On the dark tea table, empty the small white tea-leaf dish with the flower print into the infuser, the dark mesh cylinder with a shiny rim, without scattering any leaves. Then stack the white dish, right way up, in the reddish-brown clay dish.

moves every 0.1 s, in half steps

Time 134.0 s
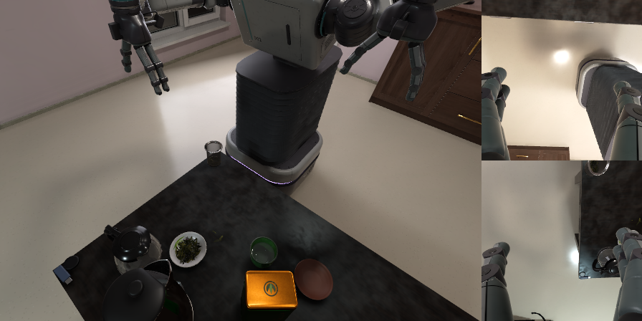C546 R440577393500600500577500436126t500425646i512574647m488574647e413557477 L578560371500600500423500564126t500575645i512426647m488426647e658513421

R499498502 L501496503
L499496504499500502500
R501496503 L489498502502500507500
L473496503505498517500
L455494501507496528500
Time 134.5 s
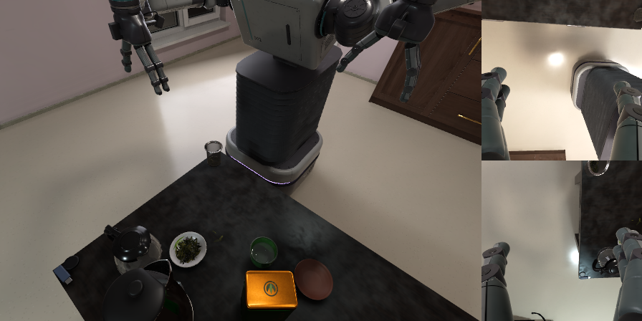C546 R441577392500600501577500436126t500425646i512574647m488574647e413557477 L574560371492600502423493563126t500575645i512426647m488426647e658514420

L438486501511494540500
L421476501515492552500
L406462500520490562500
L394444498524486570500
L388422492532482577500
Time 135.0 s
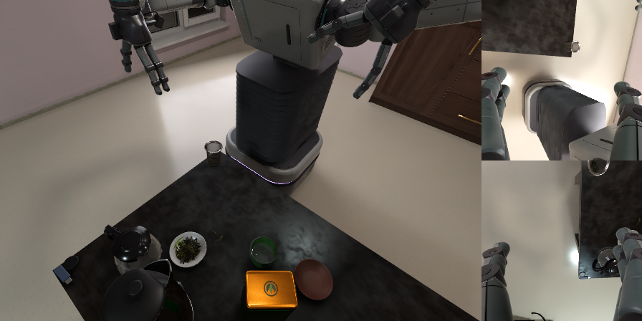C546 R441577392500600500577500436126t500425646i512574647m488574647e413557477 L550551370444581514434445551126t500575645i512426647m488426647e660526412

L390402482540480578500e491568435
L392382470549478582500e484574426
L397368455558476582500e472572420
L409366440566474577500e464560423
L414368420577472570500e453556417
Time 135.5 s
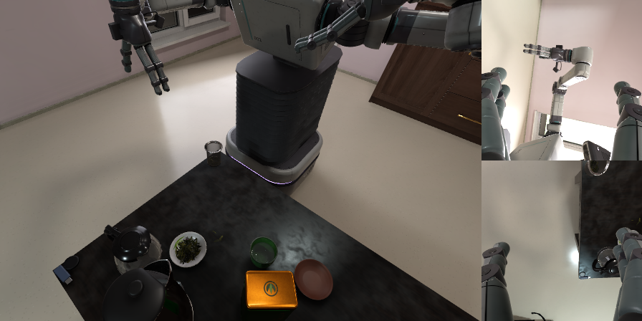C546 R441577392500600500577500436126t500425646i512574647m488574647e413557477 L523518359404517522483401501126t500575645i512426647m488426647e656542395

L419386405583472560500e443546416
R499498504 L418408392587472548500
L412436390589474536500e427524419
L403468391591476524500e420512422
L390498399591478512500e413494428
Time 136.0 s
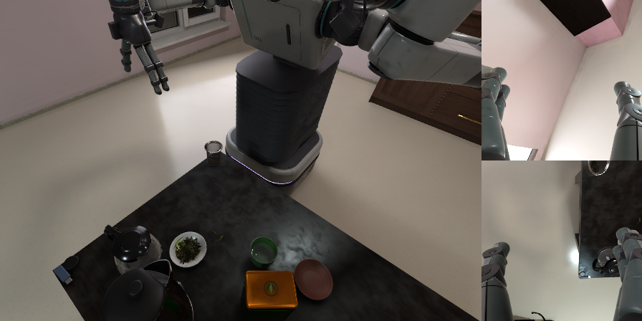C546 R440577393500600500577500436126t500425646i512574647m488574647e413557477 L501501330403476495521430432126t500575645i512426647m488426647e639550376

L386528414584478498500e415482440
L386550433579478488500e413472447
L390568452573478480500
L403576469565478474500
L417584483557478472500
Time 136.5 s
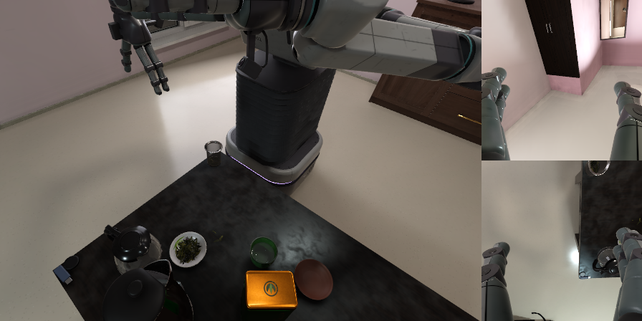C546 R440577393500600500577500436126t500425646i512574647m488574647e413557477 L474518314405501469530480407126t500575645i512426647m488426647e620542363

L432586493549478469500e433454480
L449578501541480468500
L464564504532482471500
L476556506525486473500e455464495
L487542506518488479500e462468495
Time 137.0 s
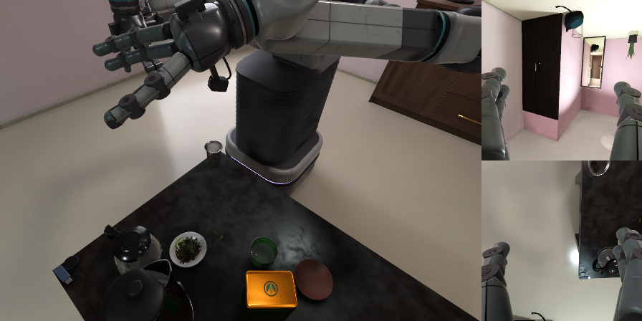C546 R440578393500600501577500436126t500425646i512574647m488574647e413557477 L463537313415534461542500409126t500575645i512426647m488426647e607533360

L491526507512490485500e471474498
L496518505508494490500
hold
hold
L501496504
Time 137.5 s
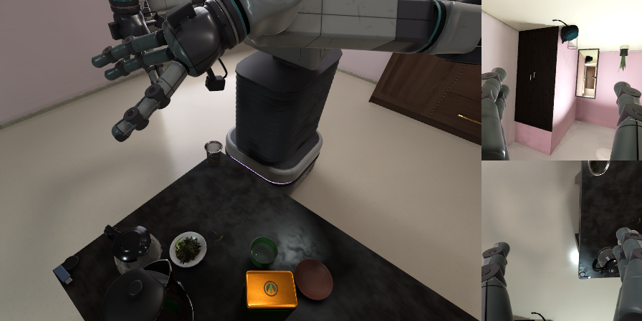C546 R440577393500600500577500436126t500425646i512574647m488574647e413557477 L463540314418541460545502411126t500575645i512426647m488426647e604529360

hold
hold
hold
L501494504
L500492506
hold
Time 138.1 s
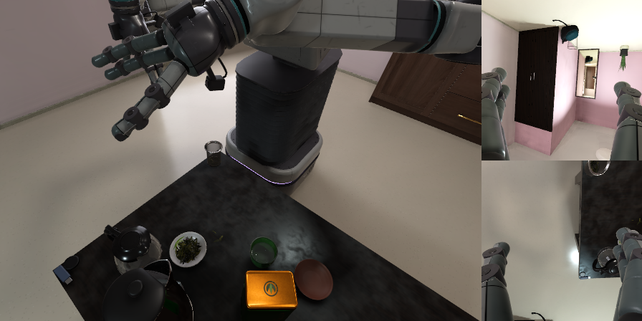C546 R440577393500600501577500436126t500425646i512574647m488574647e413557477 L462540314418541460545502411126t500575645i512426647m488426647e604529360

hold
hold
L503512503504498495500
L508530503509498488500
L509550503513498481500
L511564504515496476500
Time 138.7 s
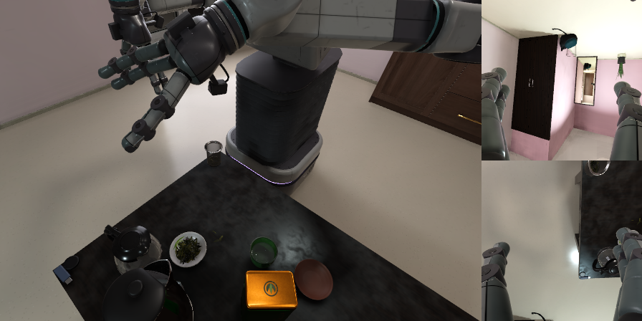C546 R440577393500600501577500436126t500425646i512574647m488574647e413557477 L464546314422549461546504411126t500575645i512426647m488426647e603529360

L513578505519496471500
L514582503521496471500e470492495
L514584503522494470500e460490494
L514584503522494468500e453496494
L513586505522494468500e451502493
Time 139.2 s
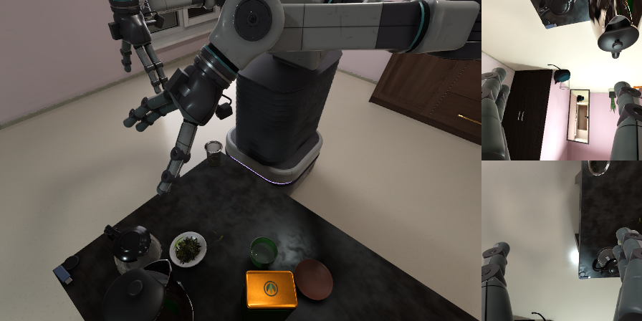C546 R440577393500600500577500436126t500425646i512574647m488574647e413557477 L467568315439573469551507414126t500575645i512426647m488426647e597527359

L512588502522494468500e443506492
L509586503522496470500e439508493
L509586503522496470500
L510586502520494469500
L508588501522494468500t500497500i500503500m500503500
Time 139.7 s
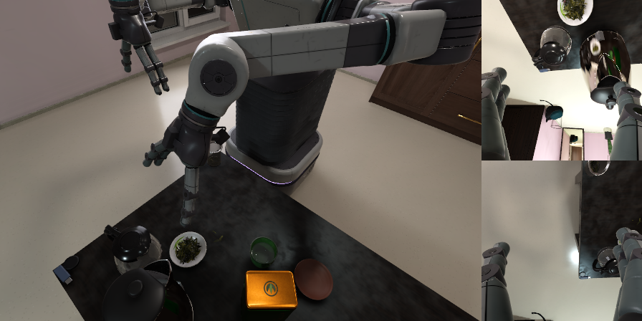C546 R440577393500600500577500436126t500425646i512574647m488574647e413557477 L471592315462591483557509418126t500575645i512426647m488426647e584529358

L506590502522494468500t500495500i500505500m500505500e413526500
L504586501522496470500t500495500i500505500m500505500
L504586501520496469500t500496500i500504500m500504500
L504590501522494470500t500493502i500506501m500506501
L501584503514496478500t500499500i500501500m500501500
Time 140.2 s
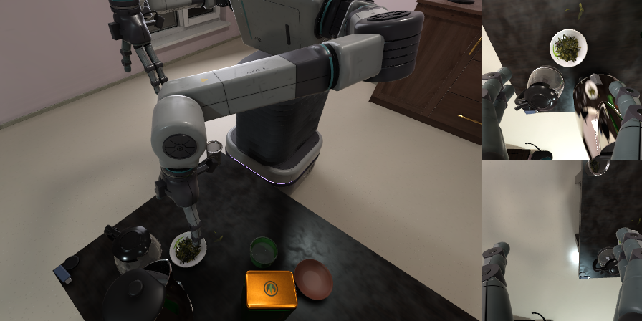C546 R440577393500600500577500436126t500425646i512574647m488574647e413557477 L472616315489599502563508423118t500568646i512433647m488433647e564539358

L504574501509498488500t500496501i500504501m500504501e440546513
L504556501t500489502i500510502m500510502
L504536501t500501499i500499499m500499499
L503516503498500499500
hold
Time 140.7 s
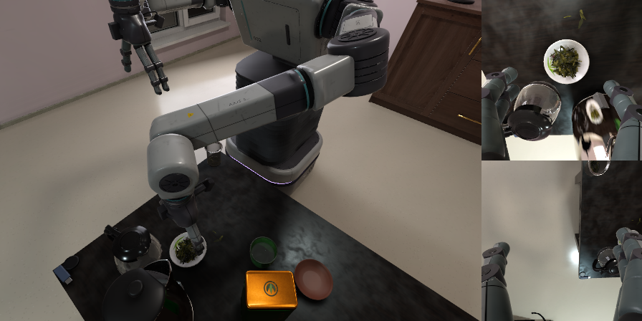C546 R440577393500600500577500436126t500425646i512574647m488574647e413557477 L473630315495600506564508424111t500564647i512437647m488437647e557545360

L499498502t500504499
hold
L501496503i500499500m500499500
L501500503
L502522501
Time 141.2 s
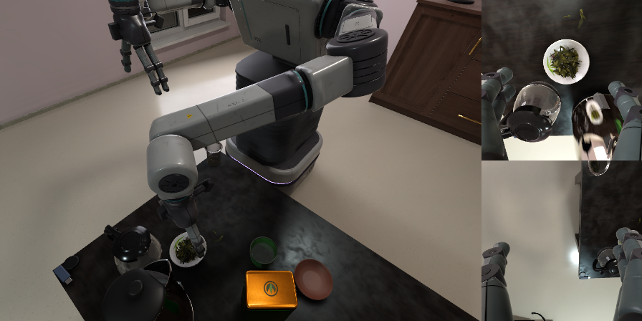C546 R440577393500600500577500436126t500425646i512574647m488574647e413557477 L472631315495600505564507424118t500568646i512433646m488433646e557546360

L502552501
L502576501
L502584501500498500500e462556516
L501574503
L501558503
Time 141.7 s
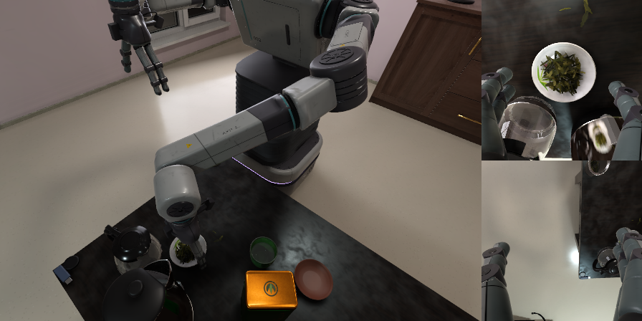C546 R440577393500600500577500436126t500425646i512574647m488574647e413557477 L472649315495600506565508424118t500568646i512433646m488433646e552556361

L501542503
L503532503
L501514503
L503504503
hold
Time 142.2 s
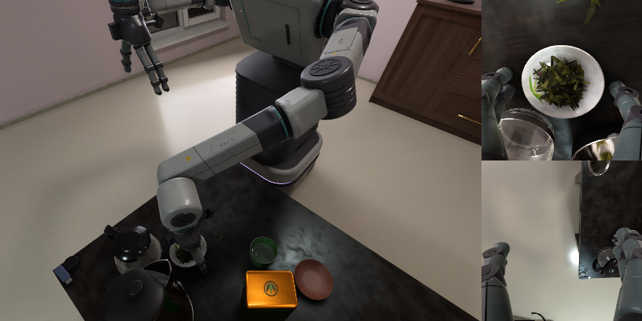C546 R440577393500600500577500436126t500425646i512574647m488574647e413557477 L472656314495600506565508424118t500568645i512433646m488433646e550561363

hold
hold
Lt500493500i500506500m500506500
Lt500488500i500512500m500512500
Lt500487500i500512500m500512500
Lt500490500i500512500m500512500
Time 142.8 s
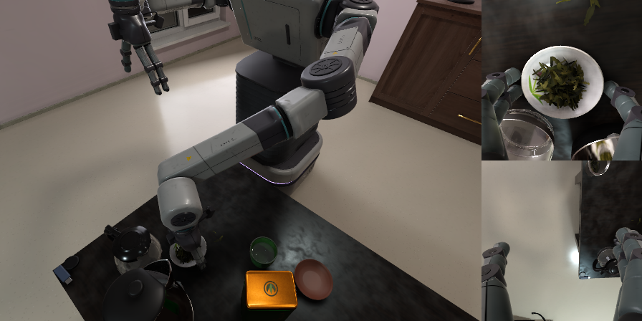C546 R440577393500600500577500436126t500425646i512574647m488574647e413557477 L472656314495600505565507424098t500559645i512444646m488444646e550561363

Lt500493500i500512500m500512500
Lt500495500i500512500m500512500
Lt500494500i500512500m500512500
Lt500501501i500501500m500501500
Lt500495502i500503501m500503501
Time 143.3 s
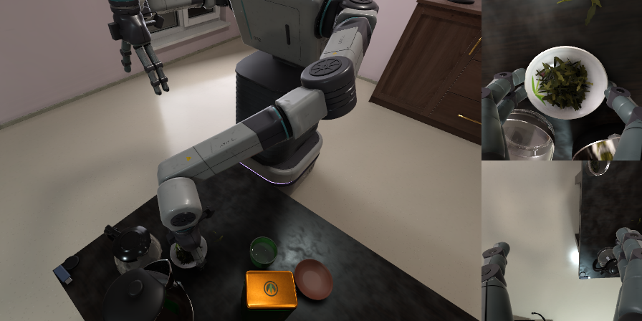C546 R440577393500600500577500436126t500425646i512574647m488574647e413557477 L472657315495600506565507424089t500558645i512452646m488452646e550561363

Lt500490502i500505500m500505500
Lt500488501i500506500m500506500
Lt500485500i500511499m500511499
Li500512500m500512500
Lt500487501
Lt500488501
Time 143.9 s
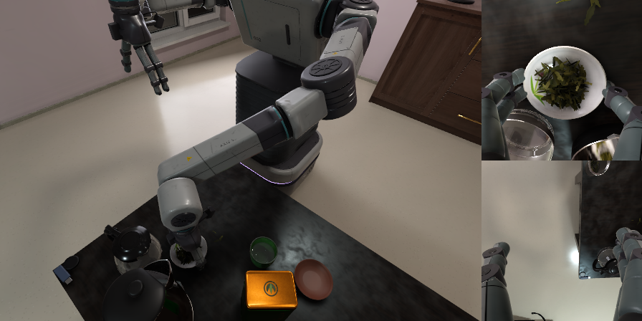C546 R440577393500600500577500436126t500425646i512574647m488574647e413557477 L472657315495600506565507424087t500556645i512452647m488453647e550561363

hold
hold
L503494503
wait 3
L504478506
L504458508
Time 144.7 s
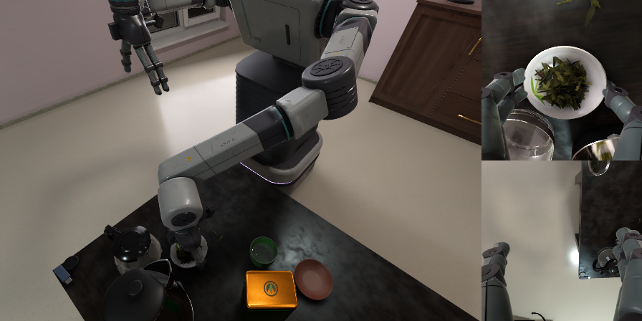C546 R440578393500600500577500436126t500425646i512574647m488574647e413557477 L473656315495600506565508424087t500556645i512452647m488453647e551560362

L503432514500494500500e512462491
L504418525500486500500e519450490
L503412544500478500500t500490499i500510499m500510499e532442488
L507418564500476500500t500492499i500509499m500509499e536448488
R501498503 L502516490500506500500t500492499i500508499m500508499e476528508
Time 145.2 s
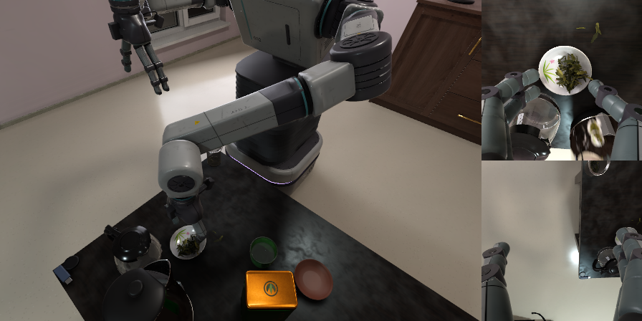C546 R440577393500600500577500436126t500425646i512574647m488574647e413557477 L473637323494600505574507433057t500541646i512467646m488467646e561545358

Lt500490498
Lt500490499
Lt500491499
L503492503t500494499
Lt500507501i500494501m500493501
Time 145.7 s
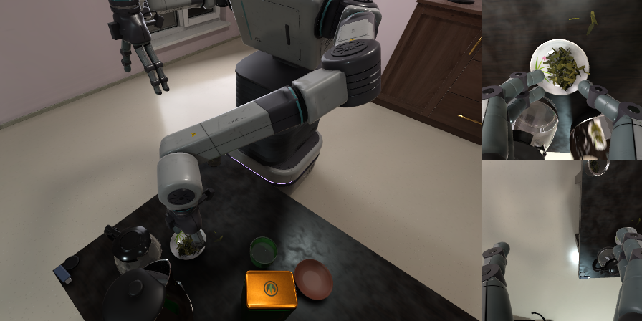C546 R440577393500600500577500436126t500425646i512574647m488574647e413557477 L473643318494600505569508428040t500528644i512471646m488471646e557550360

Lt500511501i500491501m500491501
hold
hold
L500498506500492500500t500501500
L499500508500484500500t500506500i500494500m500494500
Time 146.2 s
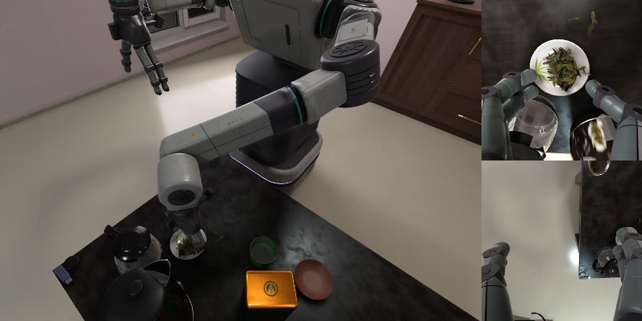C546 R440577393500600500577500436126t500425646i512574647m488574647e413557477 L473644318494600505571508430059t500538645i512463647m488463647e556551360

L498504510500476500500t500511500i500489500m500489500
L499506508498472499500t500516500i500484500m500484500
L499504508498474499500t500518500i500482500m500482500
L497502508500480500500t500520500i500481500m500481500
L500506506500488500500t500513501i500485500m500485500
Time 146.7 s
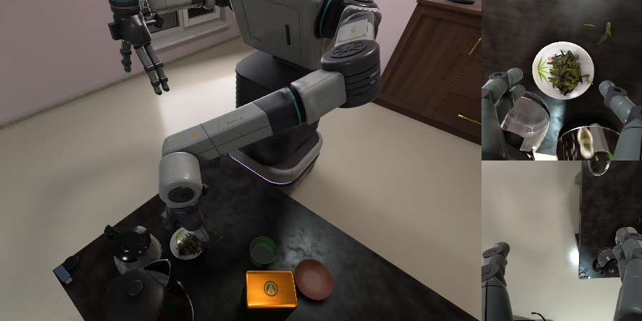C546 R440577393500600500577500436126t500425646i512574647m488574647e413557477 L472646319494600504584507446100t500559646i512442647m488442647e557551360

L501512504t500510500
L501518503e480516508
L501522503e480520508
L501526503t500500499e480526510
L502526501e481530510
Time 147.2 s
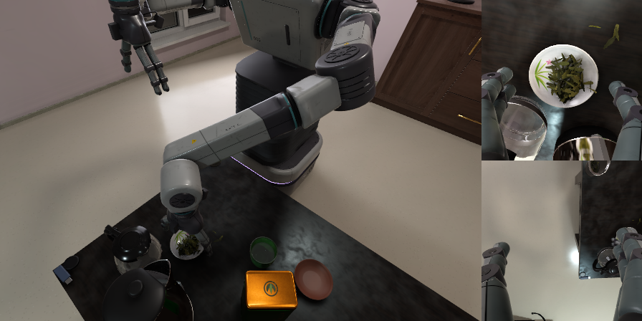C546 R440577393500600501577500436126t500425646i512574647m488574647e413557477 L472651320494600504585507448118t500569646i512433647m488433647e555554360

L502520501e481526510
L503516503e485522507
L501510503e485518507
L501506503t500500501e487516508
hold
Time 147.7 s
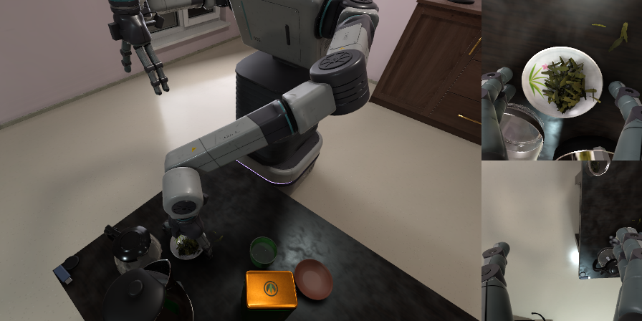C546 R440577393500600501577500436126t500425646i512574647m488574647e413557477 L472656319494600504585507448118t500568645i512433647m488433647e553556361

hold
hold
L501498503t500494500i500505500m500505500
Lt500489500i500510500m500510500
Lt500489500i500511500m500511500
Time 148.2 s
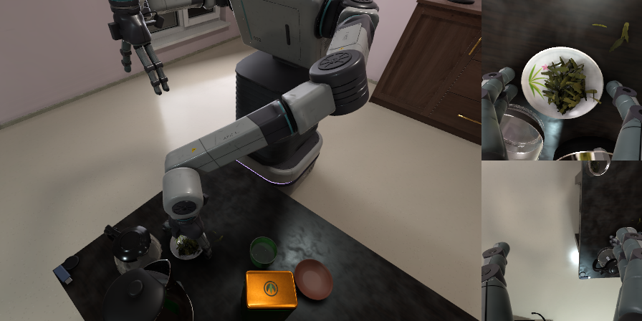C546 R440577393500600500577500436126t500425646i512574647m488574647e413557477 L472656320494600504585507448109t500563646i512438647m488438647e553557361

Lt500492500i500511500m500511500
Lt500495500i500511500m500511500
Lt500496500i500511500m500511500
Lt500495500i500511500m500511500
Lt500502500i500499500m500499500
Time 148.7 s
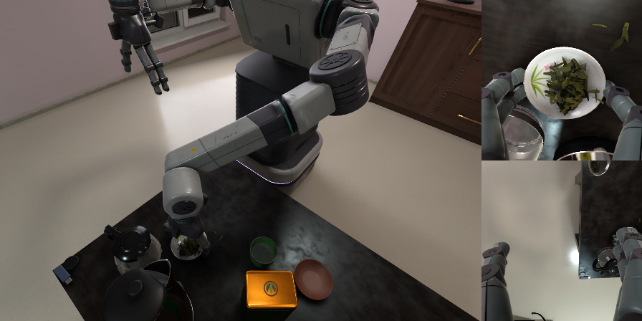C546 R440577393500600500577500436126t500425646i512574647m488574647e413557477 L472656320494600504585507448089t500556646i512451647m488451647e553557361

Lt500496501i500501500m500501500
Lt500491501i500504500m500504500
Lt500489501i500506500m500506500
Lt500486500i500511500m500511500
hold
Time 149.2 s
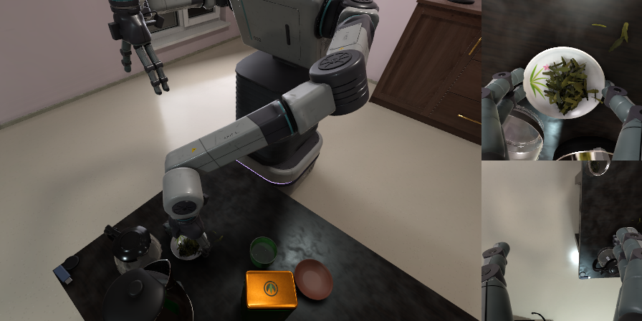C546 R440577393500600500577500436126t500425646i512574647m488574647e413557477 L472656320494600503585507448088t500555646i512450647m488450647e553557361

Lm500511500
Li500511500
hold
L501492503
L501490503
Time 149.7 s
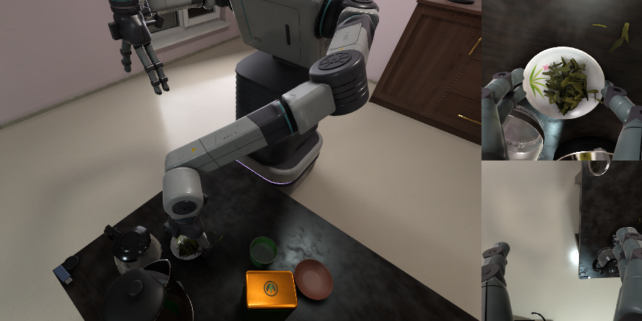C546 R440577393500600500577500436126t500425646i512574647m488574647e413557477 L472656320494600504585507448087t500555646i512451647m488450647e553557361

L501484503
L501482503
L501482503
L501484503
hold
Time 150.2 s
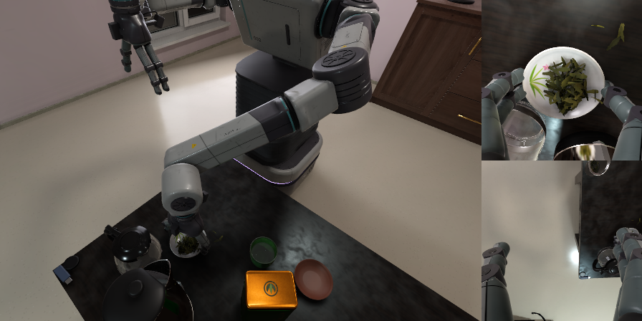C546 R440577393500600500577500436126t500425646i512574647m488574647e413557477 L472653320494600503585507447087t500555646i512451647m488450647e554555361

L504494501
hold
hold
L502480505
L501460509
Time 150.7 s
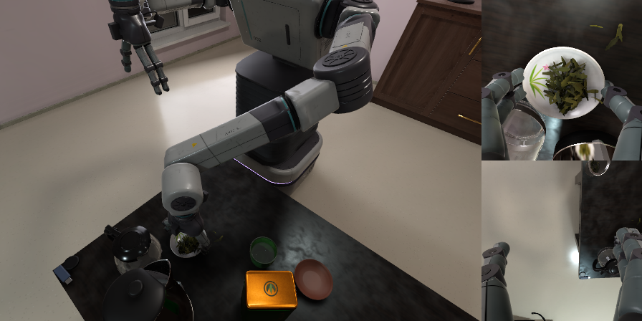C546 R440577393500600501577500436126t500425646i512574647m488574647e413557477 L472652320494600504585507447087t500555646i512451647m488450647e555554360

L502438518499496502500e510468495
L502426529500490500500e512458496
L505422546500486500500e523450495
L507430564500484500500
L508448584500482500500
